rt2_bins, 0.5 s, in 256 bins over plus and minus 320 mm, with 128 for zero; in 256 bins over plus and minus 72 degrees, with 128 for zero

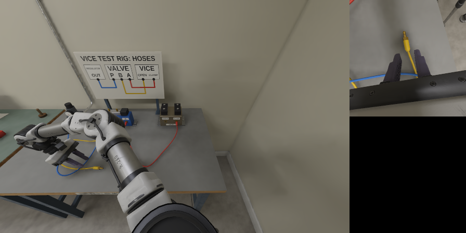R 556 458 74, -3 -50 -87, -100 7 0, 28. Base. Head 0 40. Camera 255 0 622, 76 0 -64, 0 -100 0

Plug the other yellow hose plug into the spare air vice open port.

0 128 120 121 128 128 127 191 128 128 128 128 128
